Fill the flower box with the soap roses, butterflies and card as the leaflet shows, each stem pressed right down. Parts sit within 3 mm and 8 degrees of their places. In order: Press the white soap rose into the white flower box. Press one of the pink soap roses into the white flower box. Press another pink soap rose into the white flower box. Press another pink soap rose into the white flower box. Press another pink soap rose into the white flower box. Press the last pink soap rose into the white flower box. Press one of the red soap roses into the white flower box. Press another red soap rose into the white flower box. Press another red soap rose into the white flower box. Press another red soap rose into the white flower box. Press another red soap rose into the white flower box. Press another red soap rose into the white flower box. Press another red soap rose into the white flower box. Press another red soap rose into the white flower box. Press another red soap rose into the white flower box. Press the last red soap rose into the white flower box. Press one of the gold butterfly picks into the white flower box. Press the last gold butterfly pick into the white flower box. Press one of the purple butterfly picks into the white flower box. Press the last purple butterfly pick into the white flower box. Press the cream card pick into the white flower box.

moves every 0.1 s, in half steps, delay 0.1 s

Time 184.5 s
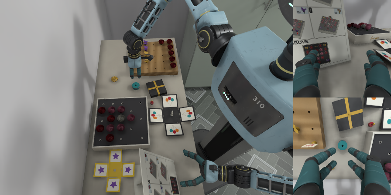C558 R481693410500600499505499400028t519478631i519522631m481522631r481478631e529588438 L536711289405526519520500598112t519566631i519434631m481434631r481566631e649656256

R559502613
R558500612
R554498614
R554498614
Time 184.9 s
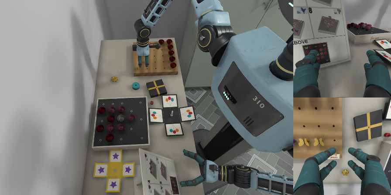C558 R491693430500600499505499400028t519478631i519522631m481522631r481478631e537579437 L536711290405526519520500598112t519566631i519434631m481434631r481566631e649656256

R554500614
R557502614
R558502612
R558500612
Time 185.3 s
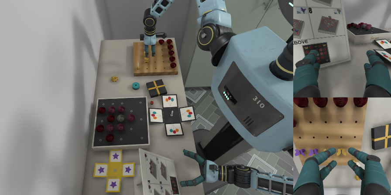C558 R500694451500600499505499400028t519478631i519522631m481522631r481478631e546578439 L536711290405526519520500598112t519566631i519434631m481434631r481566631e649656256

R555500612e532520514
R555500612
R556504611
R554512604
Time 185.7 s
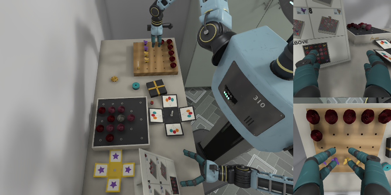C558 R511694473500600499505499400028t519478631i519522631m481522631r481478631e554584442 L536711290405526519520500598112t519566631i519434631m481434631r481566631e649656256

R547520594
R535530572
R524536554
R513536530
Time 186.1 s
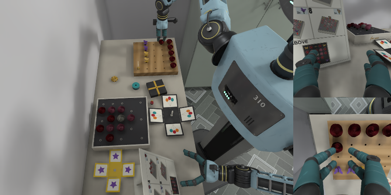C558 R518698487500600499505499400028t519478631i519522631m481522631r481478631e555590445 L536711290405526519520500598112t519566631i519434631m481434631r481566631e649656256

R506530512
R503518502
hold
hold
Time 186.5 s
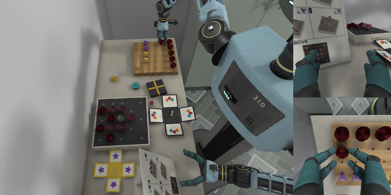C558 R519703490500600499505499400028t519478631i519522631m481522631r481478631e554596446 L536711290405526519520500598112t519566631i519434631m481434631r481566631e649656256

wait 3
R498498496
hold
R499498494
hold
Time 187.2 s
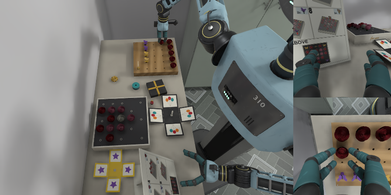C558 R519703490500600500505500400028t519478631i519522631m481522631r481478631e554596446 L536711290405526519520500598112t519566631i519434631m481434631r481566631e649656256

hold
hold
R498500499
R500504500
R500508500
